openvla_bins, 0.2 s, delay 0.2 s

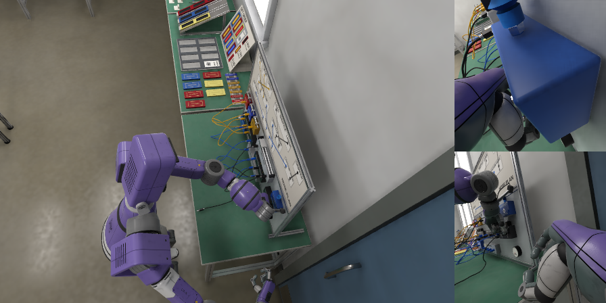R 145 562 1382, -30 -46 84, 76 -65 -8, 12, tips 18 28 106, 18 66 108, 6 43 74, -10 40 66. L 193 281 1520, 14 54 83, 13 82 -56, 1, tips 18 -35 107, 19 -56 108, 6 -46 63, -10 -44 56. Base. Camera 1576, 8 -52 -85

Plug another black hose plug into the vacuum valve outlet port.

128 128 128 128 128 128 32 128 128 128 128 128 128 128 128 128 128 128 128 128 128 128 128 128 128 24 127 131 129 127 124 128 128 129 130 128 129 130 128 128 128
